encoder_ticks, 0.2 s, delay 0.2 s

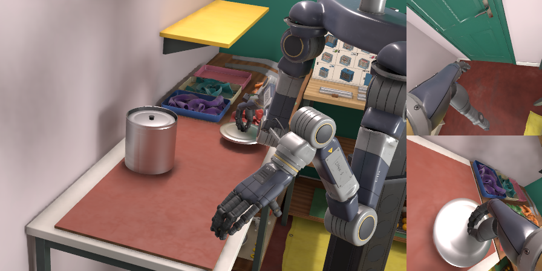R joints 60 11 54 90 17 -68 -45, 37 -615 75, 0 0 -100, 28 -96 0, 11, tips 16 32 124, 24 59 125, 6 58 125, -10 42 56, -22 42 51. L joints 34 27 -17 118 12 -107 2, 455 301 301, 0 0 -100, -98 -19 0, 96, tips 15 29 113, 21 -123 113, 4 -123 114, -13 -124 111, -29 -119 91. Torso joints 729. Base. Camera 896 1106 910, -34 -84 -42, -94 33 9
2734,2168,2665,3067,2240,1274,1538,11,16,32,124,24,59,125,6,58,125,-10,42,56,-22,42,51,2430,2357,1856,3394,2179,834,2072,96,15,29,113,21,-123,113,4,-123,114,-13,-124,111,-29,-119,91,729,0,0,2048

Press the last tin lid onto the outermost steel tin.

2706,2178,2634,3170,2228,1153,1555,0,17,42,121,23,54,124,6,54,124,-10,42,56,-22,42,51,2430,2357,1856,3394,2179,834,2072,96,14,30,113,21,-123,113,4,-123,114,-12,-123,111,-29,-120,89,729,0,0,2048
